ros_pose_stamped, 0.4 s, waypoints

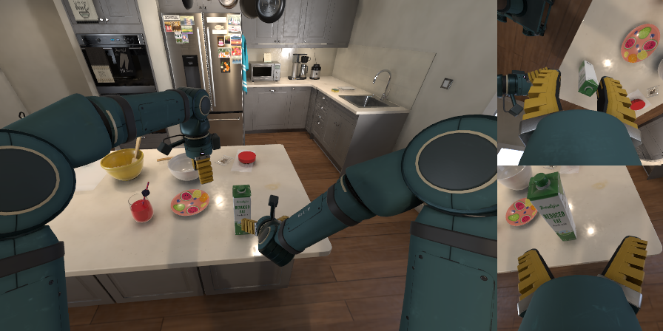R 531 -95 222, 83 0 -56, 0 -100 0, 87. L 580 85 393, 0 0 -100, 93 37 0, 53. Camera 99 -8 729, 83 -7 -55, -8 -100 0
right_pose: {position: {x: 0.5307, y: -0.0952, z: 0.2220}, orientation: {x: 0.884, y: -0.001, z: 0.467, w: 0.001}}
right_gripper: {position: 0.0870}
left_pose: {position: {x: 0.5804, y: 0.0850, z: 0.3927}, orientation: {x: -0.562, y: -0.827, z: -0.001, w: 0.002}}
left_gripper: {position: 0.0533}

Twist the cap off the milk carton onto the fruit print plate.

right_pose: {position: {x: 0.5829, y: -0.0438, z: 0.1533}, orientation: {x: 0.768, y: -0.002, z: 0.640, w: 0.000}}
left_pose: {position: {x: 0.6389, y: 0.0381, z: 0.3527}, orientation: {x: -0.749, y: -0.662, z: -0.004, w: 0.000}}
left_gripper: {position: 0.0519}
